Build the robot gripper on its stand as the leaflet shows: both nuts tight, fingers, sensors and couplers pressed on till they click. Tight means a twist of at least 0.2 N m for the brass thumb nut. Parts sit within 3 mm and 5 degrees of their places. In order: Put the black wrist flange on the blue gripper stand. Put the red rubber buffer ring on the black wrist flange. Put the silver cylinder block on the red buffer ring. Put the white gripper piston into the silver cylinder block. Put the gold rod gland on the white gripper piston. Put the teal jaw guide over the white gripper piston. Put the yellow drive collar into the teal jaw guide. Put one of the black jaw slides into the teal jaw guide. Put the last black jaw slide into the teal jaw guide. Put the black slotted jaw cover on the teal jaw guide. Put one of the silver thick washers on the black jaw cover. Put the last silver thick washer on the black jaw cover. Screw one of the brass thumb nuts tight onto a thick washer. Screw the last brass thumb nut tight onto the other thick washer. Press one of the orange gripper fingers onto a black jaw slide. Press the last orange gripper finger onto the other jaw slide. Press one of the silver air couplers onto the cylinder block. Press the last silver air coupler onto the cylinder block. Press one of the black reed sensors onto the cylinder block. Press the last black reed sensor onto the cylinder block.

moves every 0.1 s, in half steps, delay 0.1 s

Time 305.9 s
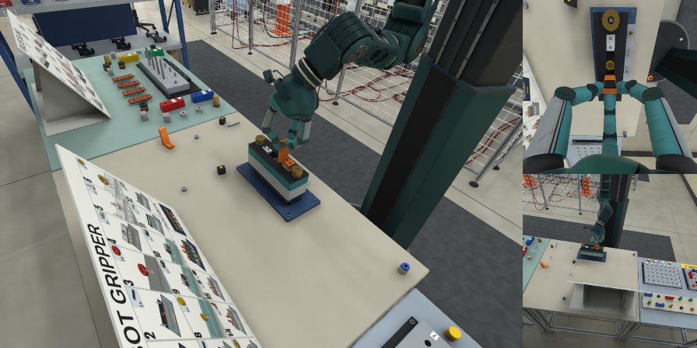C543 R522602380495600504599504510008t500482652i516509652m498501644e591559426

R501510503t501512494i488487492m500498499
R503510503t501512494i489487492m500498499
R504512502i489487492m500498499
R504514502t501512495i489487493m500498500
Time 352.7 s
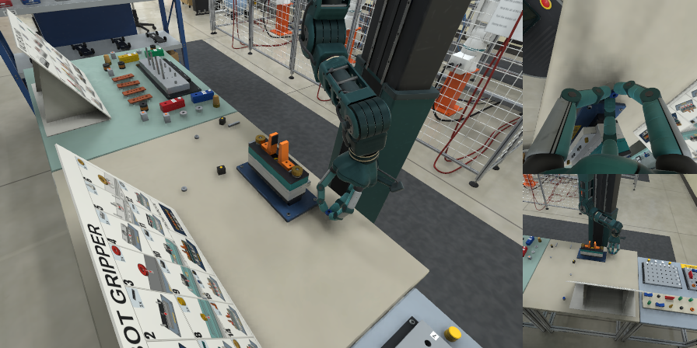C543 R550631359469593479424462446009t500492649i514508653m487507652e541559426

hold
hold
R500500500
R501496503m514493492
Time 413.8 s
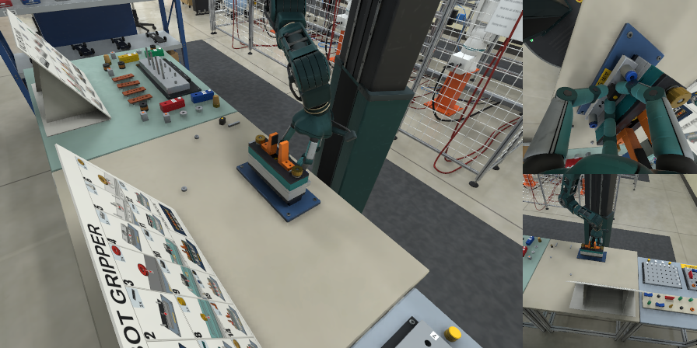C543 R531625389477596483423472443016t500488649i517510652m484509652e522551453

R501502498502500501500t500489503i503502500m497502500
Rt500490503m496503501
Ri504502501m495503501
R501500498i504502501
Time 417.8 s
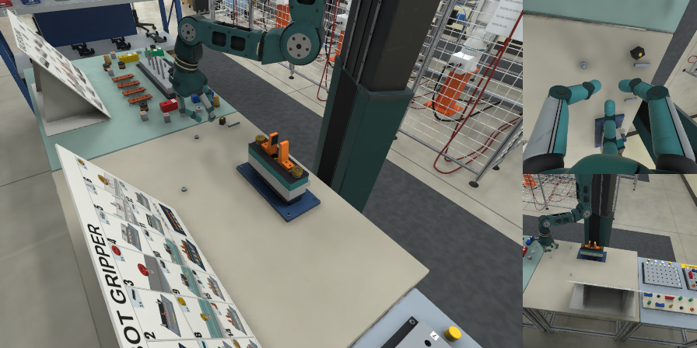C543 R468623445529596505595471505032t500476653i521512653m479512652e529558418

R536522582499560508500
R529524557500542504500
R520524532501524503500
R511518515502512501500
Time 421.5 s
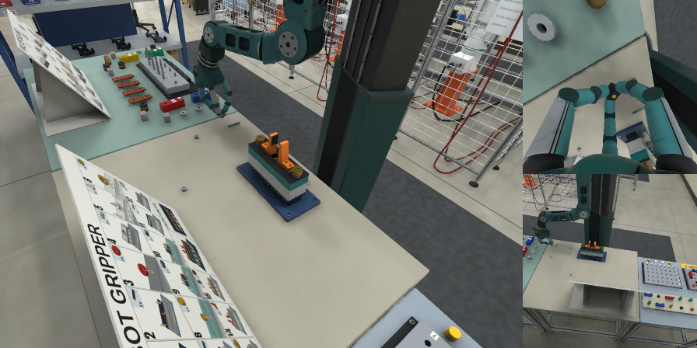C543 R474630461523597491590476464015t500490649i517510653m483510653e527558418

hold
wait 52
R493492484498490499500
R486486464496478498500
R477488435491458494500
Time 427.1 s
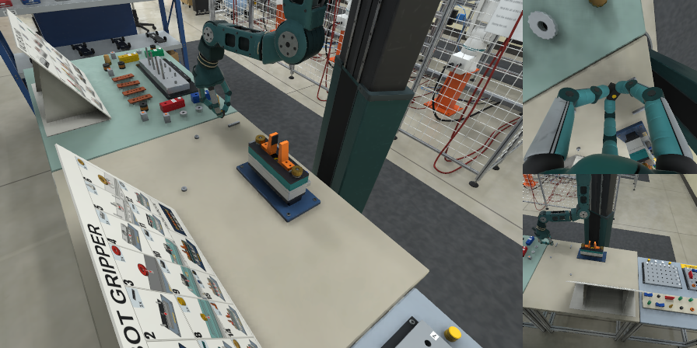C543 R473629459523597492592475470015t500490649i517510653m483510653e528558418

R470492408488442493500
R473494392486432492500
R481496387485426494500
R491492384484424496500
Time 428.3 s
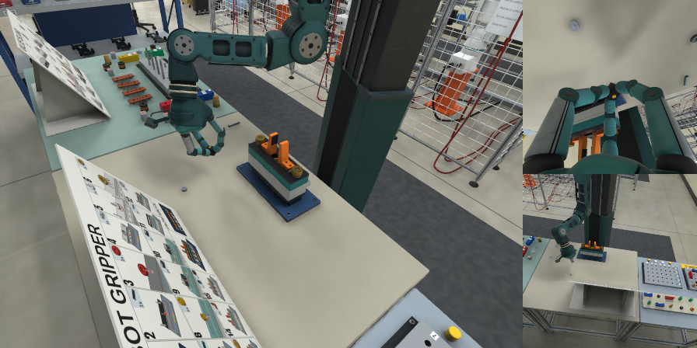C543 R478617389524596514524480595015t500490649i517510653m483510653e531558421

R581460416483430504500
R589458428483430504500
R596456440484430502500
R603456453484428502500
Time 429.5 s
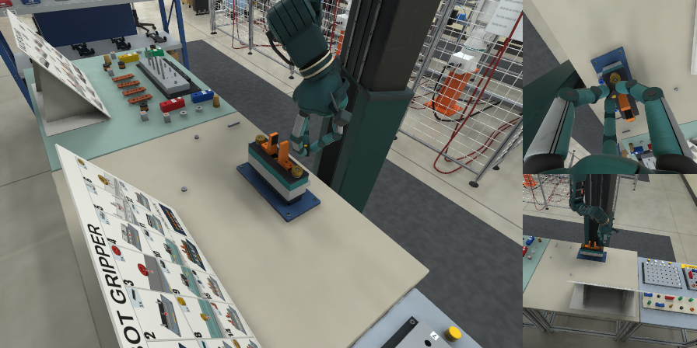C543 R535596373495600495401495515015t500490649i517510653m483510653e529555443

R492548568494432521500
R471562577498434525500
R461568581503438525500
R463566571503450519500
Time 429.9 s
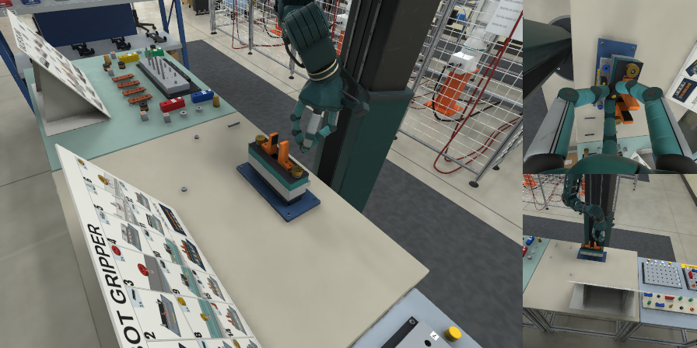C543 R532607388482597485409478464015t500490649i517510653m483510653e527549458

R469558554504462512500
R482544529503478508500
R493530508
R496518498
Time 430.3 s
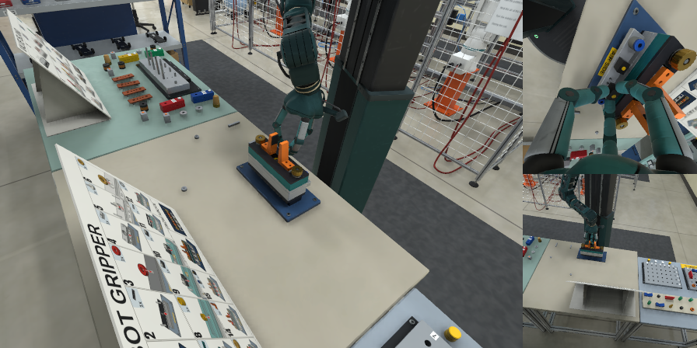C543 R526619398478596483422472444015t500490649i517510653m483510653e530547463

R498510499
hold
R500500500
hold
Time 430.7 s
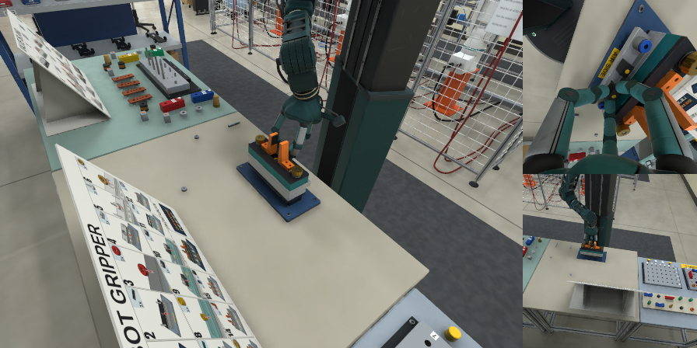C543 R526621398478596483422472444015t500490649i517510653m483510653e530547462

hold
hold
hold
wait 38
R499506497
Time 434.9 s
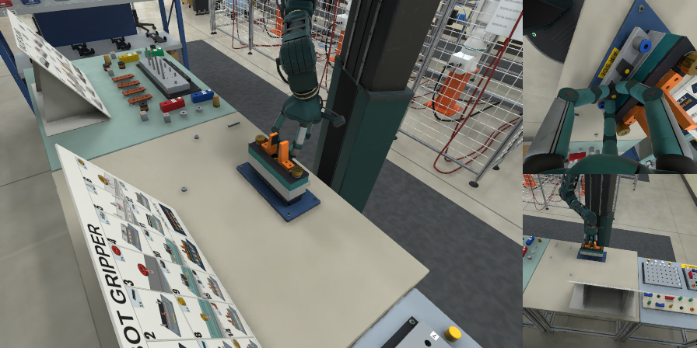C543 R526621398478596483422472444015t500490649i517510653m483510653e530547462

R498510495499500502500
R498508495
R499506497
R499504497
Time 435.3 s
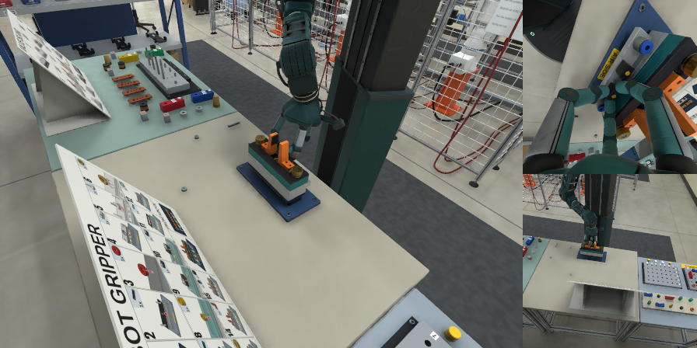C543 R525622397477596483422471444015t500490649i517510653m483510653e530547461

R501504498
R501506498
R498508499
R500506500t500501500
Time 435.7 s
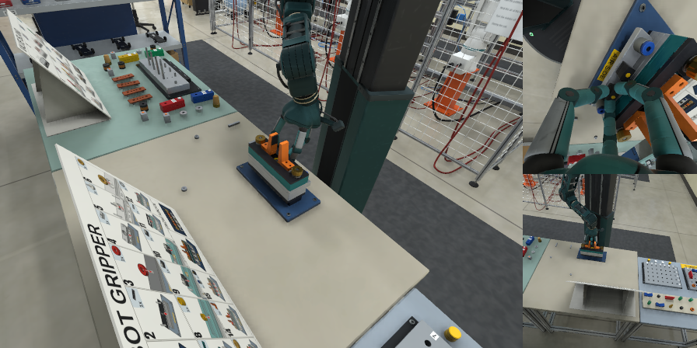C543 R525623397477596482422471444012t500490649i514508652m486508652e529547461

hold
hold
R500502500t500499500i490494496m510494495
Rt500494502i496498498m503498498
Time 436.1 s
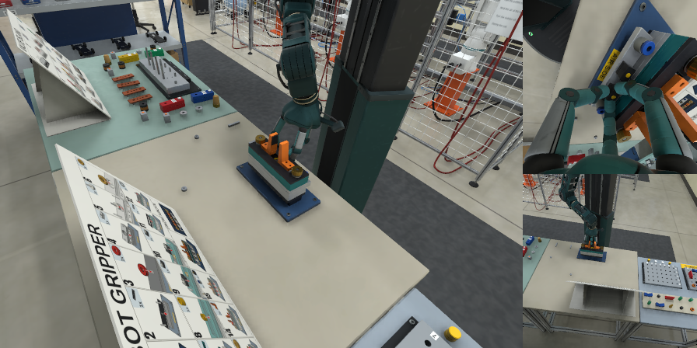C543 R525623397477596483422471444013t500490649i515509652m486508652e529547461

R500500500t500488503i503502500m496502500
R499500502t500487503i505503500m494504500
Ri505503500m494504500
Ri504503500m494504500
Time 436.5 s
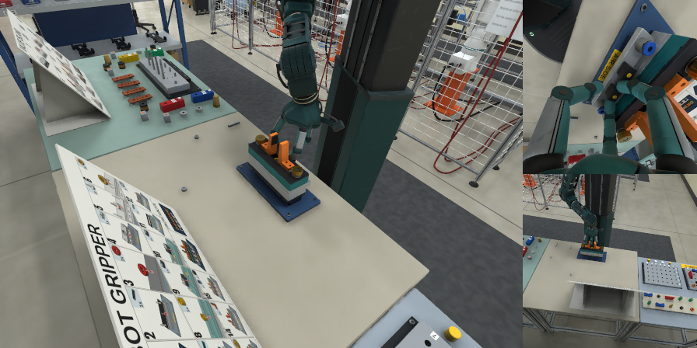C543 R526624398477596483422471444028t500477653i520511652m481511652e530547462

R497496497
R497490497i503502500m497502501
R498478495m497502501
R498468495i500500501m498501501
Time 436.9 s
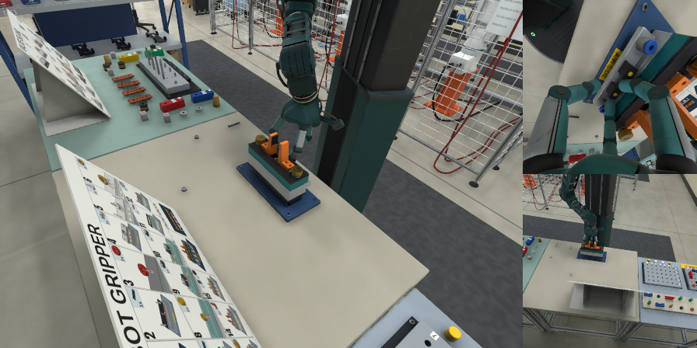C543 R526622398477596483422472444033t500475653i522513652m479512652e530547462

R499472491494500498500i499500501m500500501
R506482490493500495500i499499500
R513494488490500494500m501499500
R519502486488500493500
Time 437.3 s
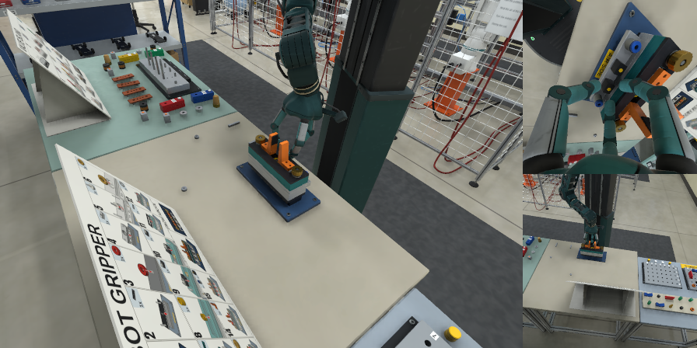C543 R527618395480595478421471446032t500475653i521512653m479512653e531546464

R515506489490500494500
R509506493493500495500
R503504497
hold
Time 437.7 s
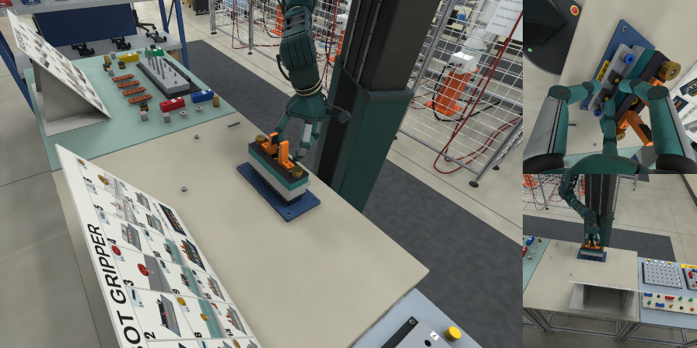C543 R529619394484595473420471448032t500475653i521512652m479512653e531545464

hold
hold
R500504500
R500506500
R500506500
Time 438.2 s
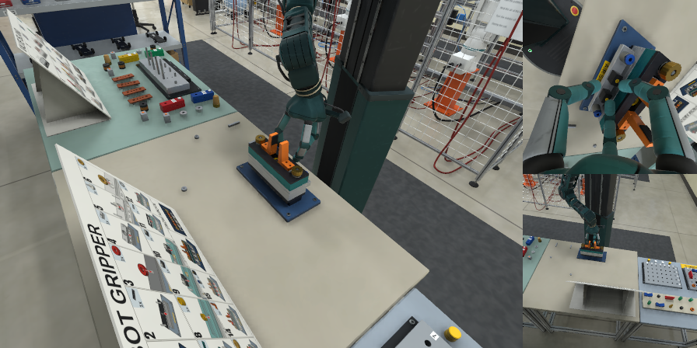C543 R529619394484595473420471448032t500475653i521512652m479512653e531545464

R500506500
R500506500
R500506500
R500506500
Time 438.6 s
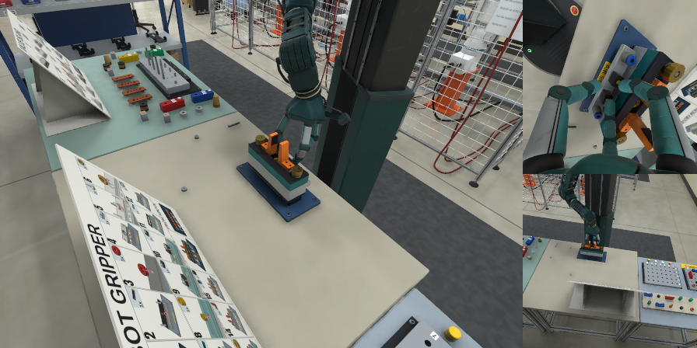C543 R529620394483595473420471448031t500475653i521512652m480512652e531545464

Rm499501501
hold
hold
R504480502m498501501
R506456502
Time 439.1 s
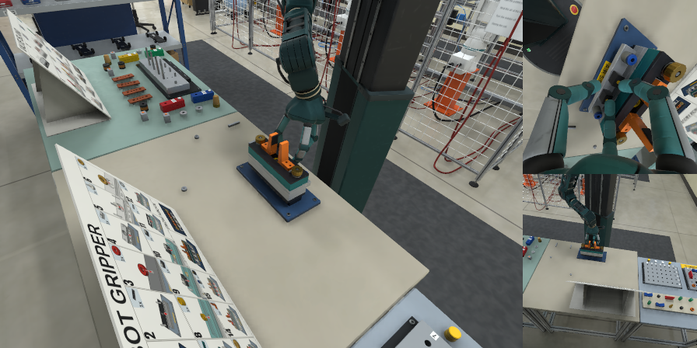C543 R529620394483595473420471447032t500475653i521512652m479512652e530545465

R507442503
R507440505m501500500
R507448505
R505460504
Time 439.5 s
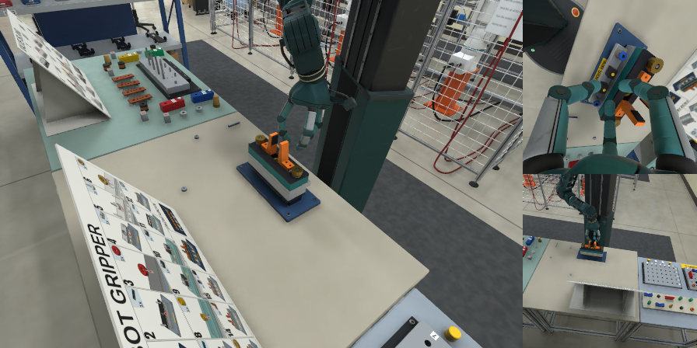C543 R531607395484595473420471448032t500475653i521512652m479512653e527544467

R504476502
R502488501
hold
hold
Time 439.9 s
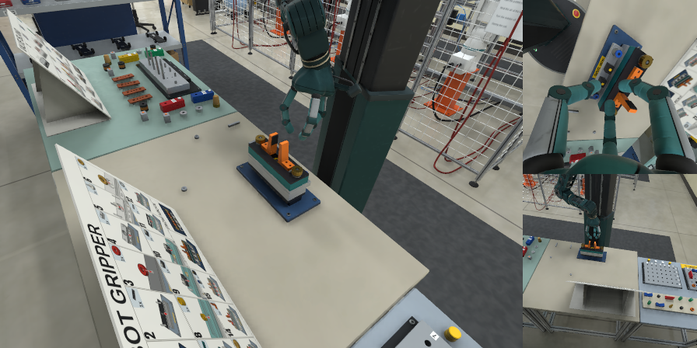C543 R531603395484595473420471448032t500475653i521512652m479512653e526543468

hold
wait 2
B497500500
B488500500
B476500500
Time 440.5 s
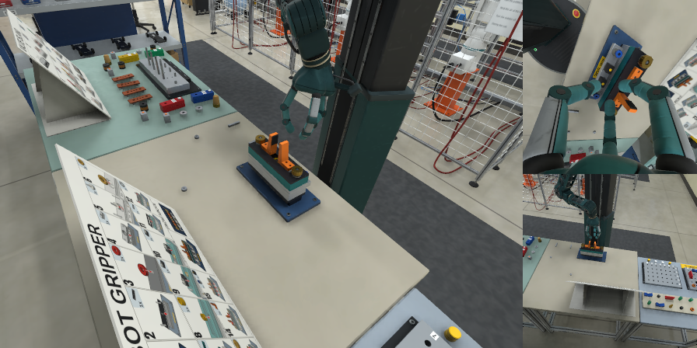C543 R533603395484595473420472447032t500475653i521512652m479512653e528543468

B464500500
B453500500
B445500500
B440500500
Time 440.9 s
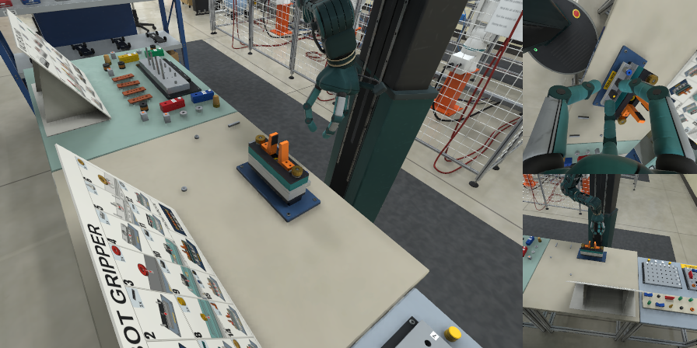C543 R553603398484595473420471447032t500475653i521512652m479512653e547543471

B438500500
B438500500
B441500500
B446500500
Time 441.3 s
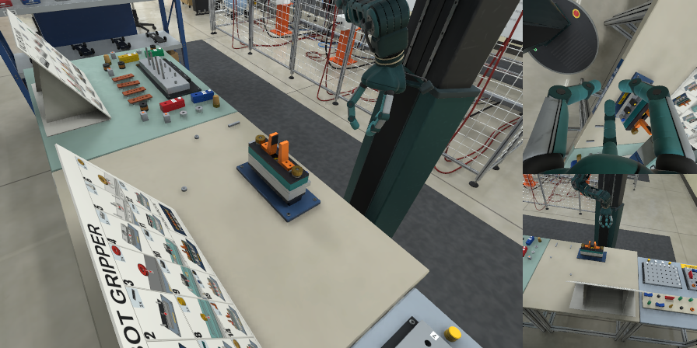C543 R579603402484595473420471448032t500475653i521512652m479512653e574543474

B455500500
B465500500
B477500500
B489500500
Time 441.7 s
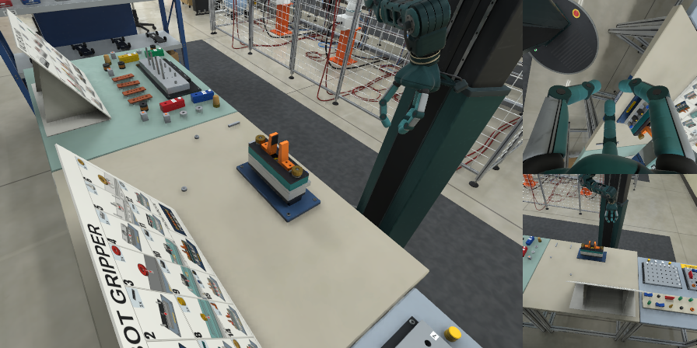C543 R596603404483595473420471448032t500475653i521512652m479512653e589543477

hold
hold
hold
hold
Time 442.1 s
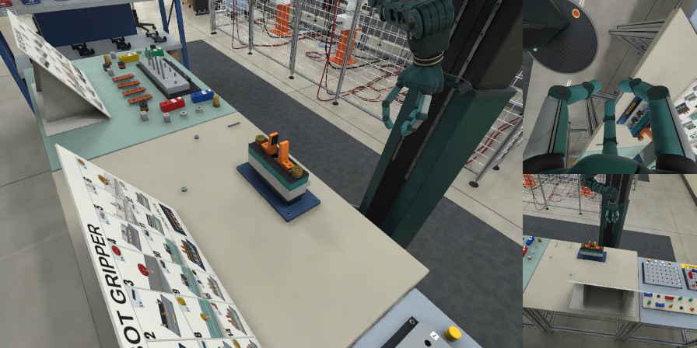C543 R595603403484595473420472447032t500475653i521512652m479512653e591542478

hold
hold
hold
hold
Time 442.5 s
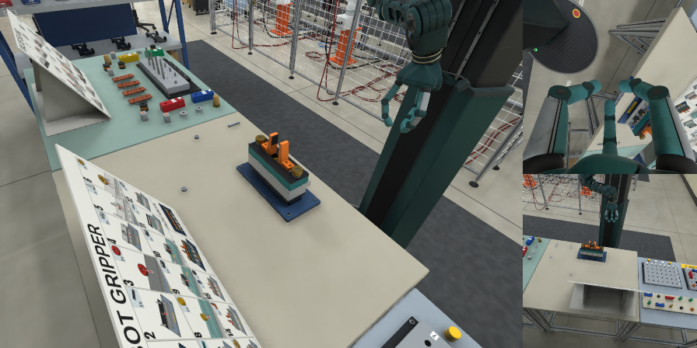C543 R595603405484595473420471448032t500475653i521512652m479512653e590543478

hold
hold
hold
hold
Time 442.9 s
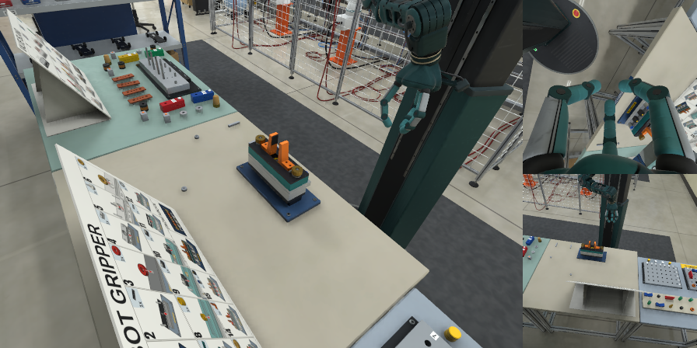C543 R595603404484595473420471447032t500475653i521512652m479512653e589543477

hold
hold
hold
hold
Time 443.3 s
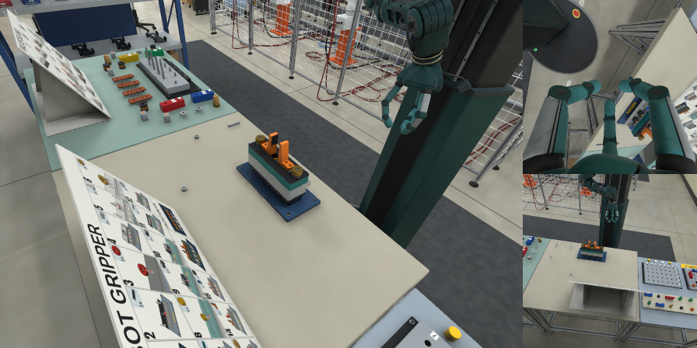C543 R595603404484595473420471447032t500475653i521512652m479512653e589543477

hold
hold
hold
hold
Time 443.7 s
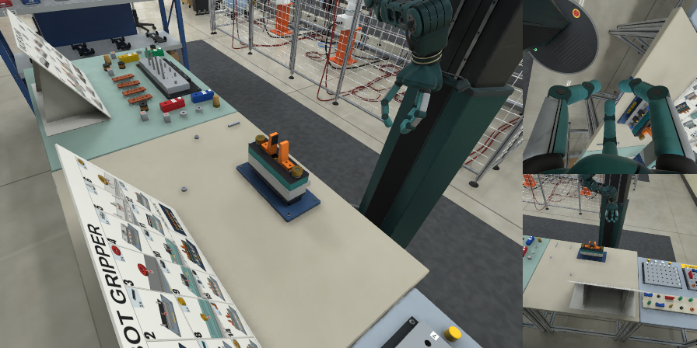C543 R595603404484595473420471448032t500475653i521512652m479512653e589543477

hold
hold
hold
hold
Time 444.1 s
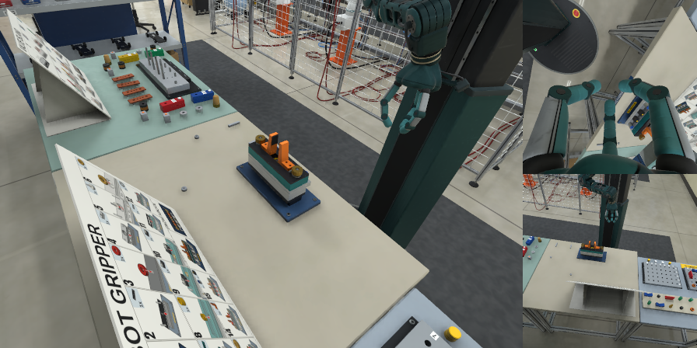C543 R595603404484595473420471448032t500475653i521512652m479512653e589543477

done
